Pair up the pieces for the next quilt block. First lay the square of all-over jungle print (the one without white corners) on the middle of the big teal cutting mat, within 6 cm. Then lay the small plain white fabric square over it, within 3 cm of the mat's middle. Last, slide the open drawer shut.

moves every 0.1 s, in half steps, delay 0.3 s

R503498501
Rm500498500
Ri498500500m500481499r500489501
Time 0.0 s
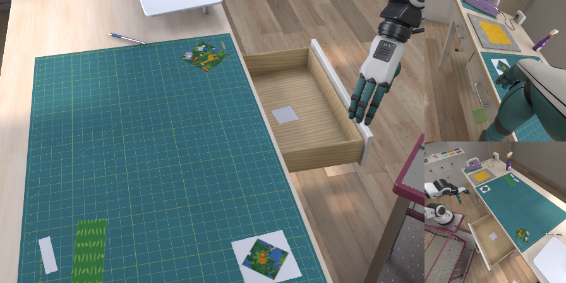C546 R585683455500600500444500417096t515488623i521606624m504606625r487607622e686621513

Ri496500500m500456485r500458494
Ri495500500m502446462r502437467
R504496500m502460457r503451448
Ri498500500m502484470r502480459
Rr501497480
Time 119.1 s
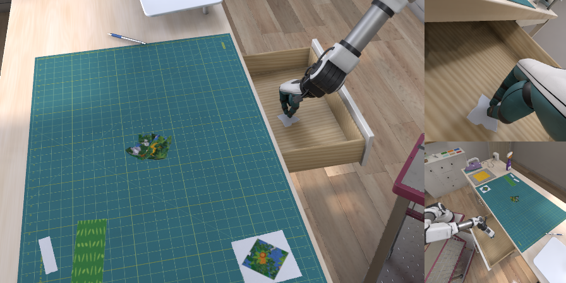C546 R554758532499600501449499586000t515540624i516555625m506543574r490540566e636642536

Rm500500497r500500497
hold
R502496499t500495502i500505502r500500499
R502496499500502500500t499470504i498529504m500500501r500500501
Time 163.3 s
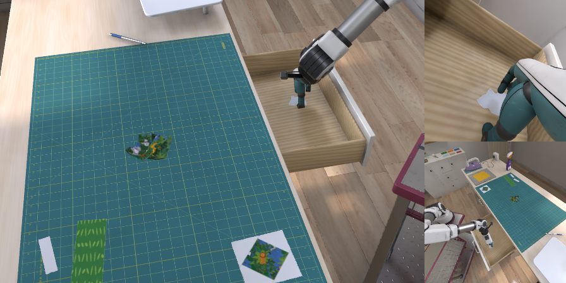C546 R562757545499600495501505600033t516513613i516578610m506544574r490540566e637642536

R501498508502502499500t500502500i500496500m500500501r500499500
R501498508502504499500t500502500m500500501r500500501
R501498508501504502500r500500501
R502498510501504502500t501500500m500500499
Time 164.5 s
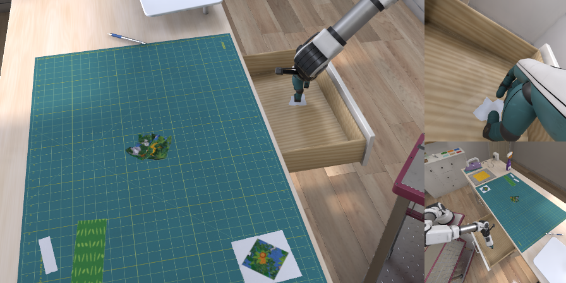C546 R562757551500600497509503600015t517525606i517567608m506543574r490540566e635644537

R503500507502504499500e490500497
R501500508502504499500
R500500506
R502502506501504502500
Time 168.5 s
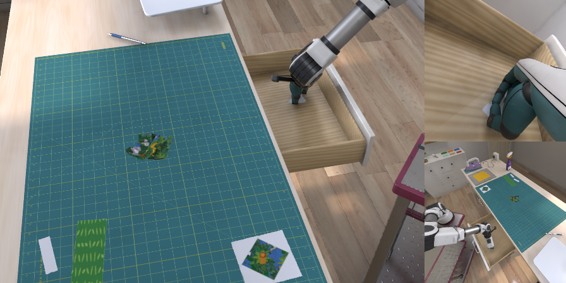C546 R561765553500600500515500599000t517538607i519550608m506543574r490540566e630650539

hold
Rt501506499
hold
Rt501506499i500499499
Rt501502498
Rt501504497i501496497m500500499r500500498
Rt501505496i501494496m500500497r500500497
Rr500500497
Rm500500497r500500497
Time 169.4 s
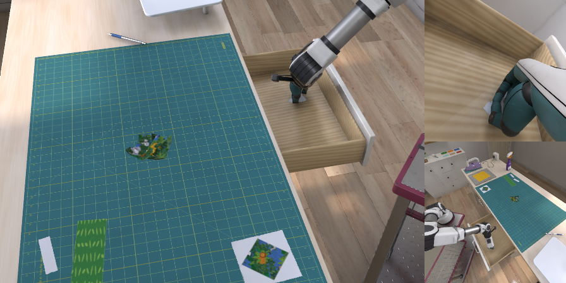C546 R561765554500600500515500599000t517541608i519552609m506544574r490540566e630650539

Rm500500497r500500497
Rm500500497r500500497
Rm500500497r500500497
Rm500500497r500501498
R502496499m500500497r500501498
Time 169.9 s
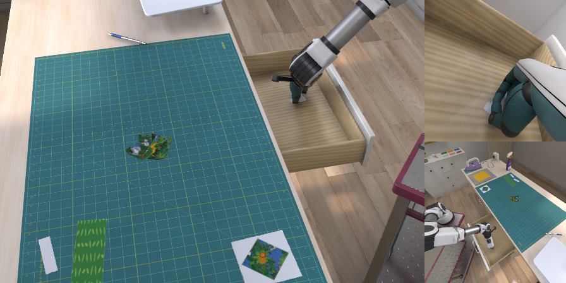C546 R561765554500600500515500599000t517542607i519552608m506544570r490540561e630650539

R502494499m500500497r500501499
R502490499m500501498r500501499
R503488501r500501499
R503484501
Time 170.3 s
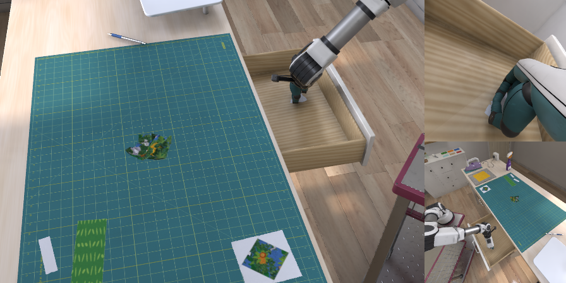C546 R561765553500600500515500599000t517541607i519552608m507544566r490541558e630650539

R503484501
R503482501i501495498
R503484501
R503484501t501503498i501497498m500499501r500500501
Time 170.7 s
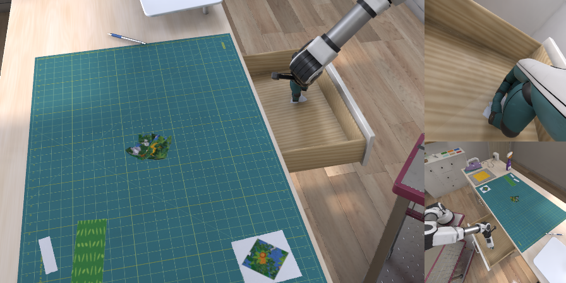C546 R561763553500600500515500599000t517541607i519552608m507545564r490542557e631648539

R501486502i501498498m500499502r500500502
Rt501503498m500499503r500499502
Ri500498499r500499502
Rt501502498
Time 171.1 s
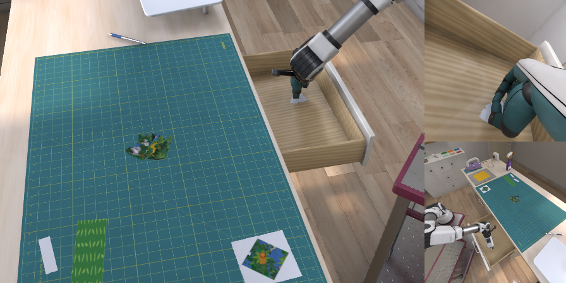C546 R561760554500600500515500599000t517541607i520552608m507544565r490542558e632646538

Ri500498499m500500501
hold
R504496500498500501500t500497500i500504500m500500502r500500502
R505496502496500501500t499487502i498515501m500500504r500499504
R507498506496500501500t499481500i498520500m500500506r500499505
R505498509494498502500t500485499i498516500r500499504
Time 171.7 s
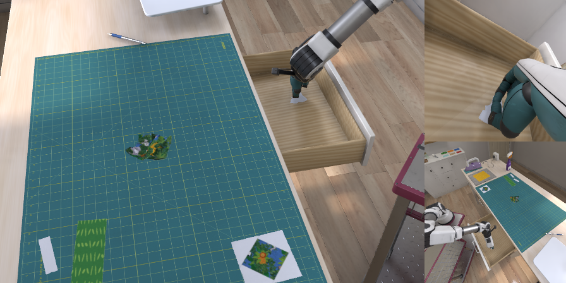C546 R561759554500600500515500599000t517541606i519552608m507544568r490541560e632646538

R508498510492498501500t500491499r500500502
R510496509492498501500
R510498509492496501500
R508498510492496501500
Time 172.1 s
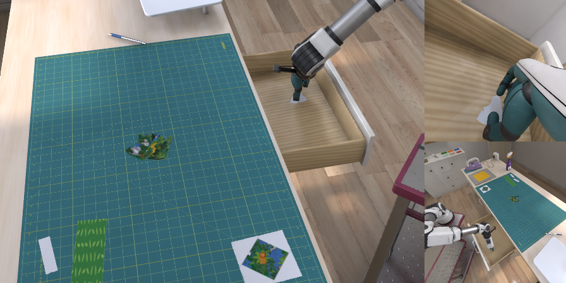C546 R562759555499600496514504599020t517523606i517572608m507543574r490540566e634646538

R508498510493498503500t500501500i500499499
R508498510493498503500
R509500512492498501500
R508500510492498501500
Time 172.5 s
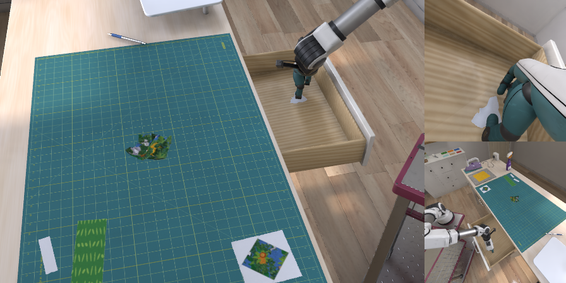C546 R563760557499600490512510599023t517521606i517573608m507544574r490540566e639646539

R507502508492498501500
R507502508492498501500
R507504506494498502500
R506506504496498501500
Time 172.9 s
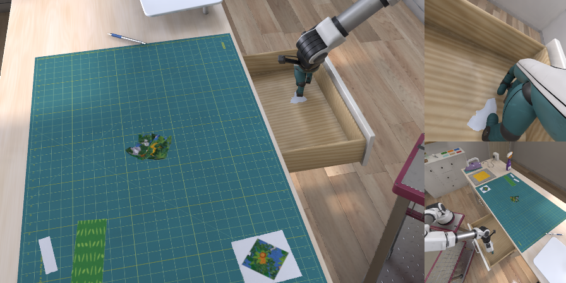C546 R565760558498599484510516598022t517521606i517573607m507544574r490540566e642647540

R504508505
R503506503
R503506501
R503506501
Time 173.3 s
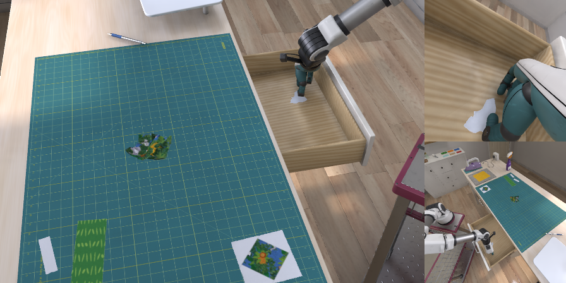C546 R565762559498598480509520598022t517521606i517573607m507544574r490540566e645649541

R503504501
R503502501
hold
hold
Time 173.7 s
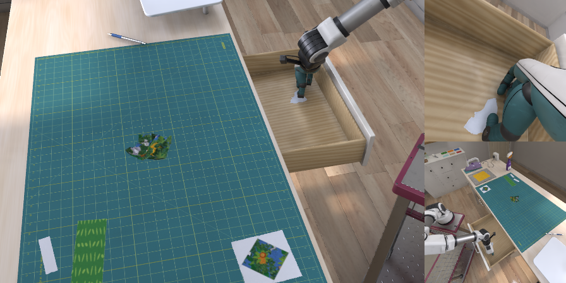C546 R566764560498598480509520598022t517521606i517573607m507544574r490540566e644650542

Ri499500501
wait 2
R503498497
R502500495
R501500491
R500500489
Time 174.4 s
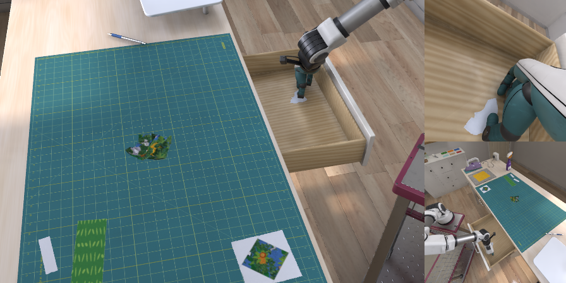C546 R566764560498598481509520598021t517522606i517572608m507544574r490540566e644651542

R502500489
R503500490
R501500491
R501500491
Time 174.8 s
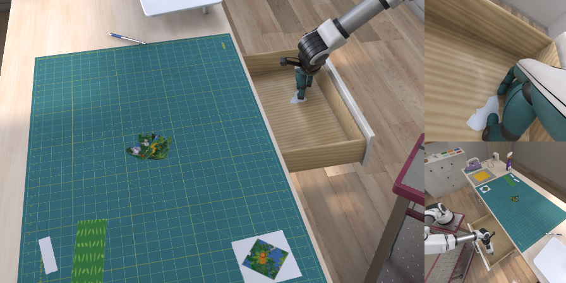C546 R565764558498598481509519598021t517522606i517572607m507544574r490540566e644650542

hold
hold
hold
R501498497
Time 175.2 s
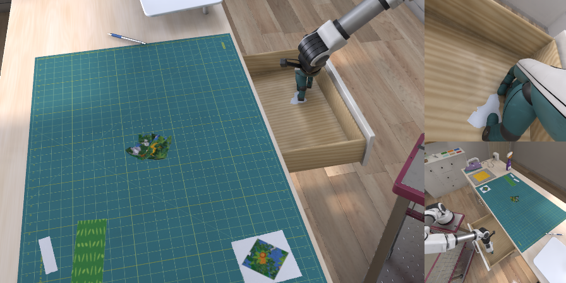C546 R565764557498598481509519598021t517522606i517572607m507544574r490540566e643650542

R502496493
R500492489
R502490489
R502490489
R501490491
hold
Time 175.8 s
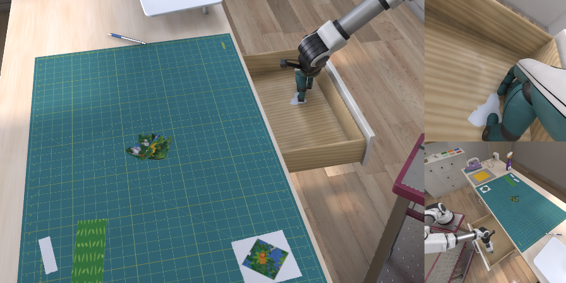C546 R565763555498598481509520598021t517522606i517572608m507544574r490540566e643650542

hold
hold
R503494501t499491505i499511507
R503492501t499486514i498520517
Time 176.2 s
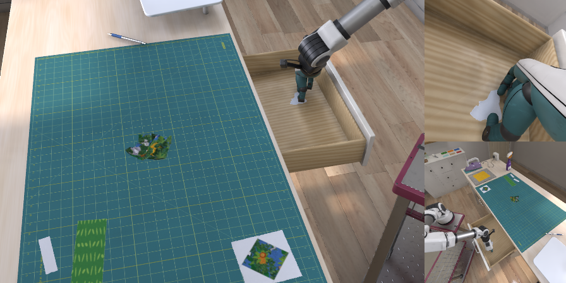C546 R565762553498598481509520598021t517522606i517572608m507544574r490540566e643648541

R502490499502500499500t499476517i499527515
R502492499502500499500t501474510i500524508
R504504499502500499500t501483503i502528499
R505508502t500493499i503530492
R504502500500500500500t499497499i503521492
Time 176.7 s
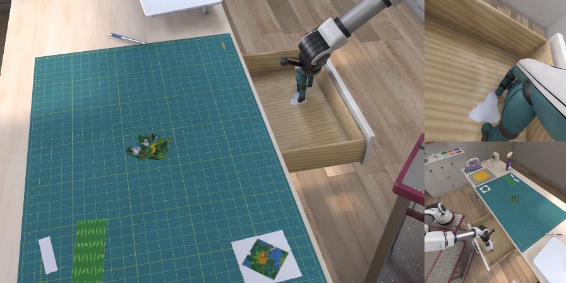C546 R565759554498598482509518598040t516506621i515579625m507544574r490540566e643647540

R504496499i502512494
R503492497500500500500t499499500i500507496
R503490497502500499500i498498501
R503490497i498495502
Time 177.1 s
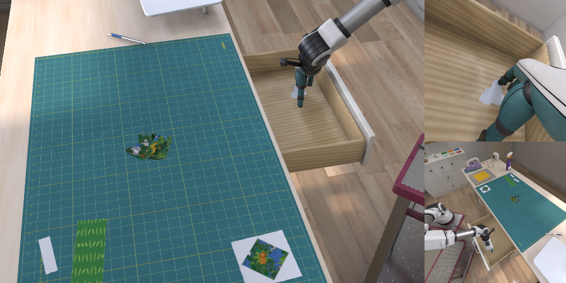C546 R565759554498599485509516598072t516489623i517609623m507544574r490540566e642646539

R503490497503500501500i499495502
R501490497503500501500
R501490497502500499500
R500492496502500499500
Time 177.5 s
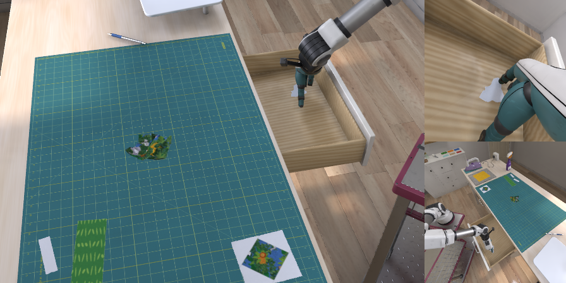C546 R565758553499599486509515599073t515488623i516609622m507544574r490540566e642645539

R502494495504500500500
R500496494
R500498494502500499500
R500502494502500499500
